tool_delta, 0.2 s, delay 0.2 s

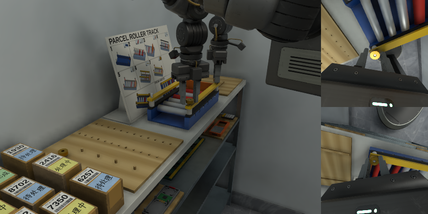R 224 322 1079, -1 100 0, -5 0 -100, 24. L 92 322 843, 0 100 0, 92 0 39, 36. Camera 1247, 0 38 92, 100 0 0

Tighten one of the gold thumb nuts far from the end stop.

R504499500500501619489 L500501499500500385500
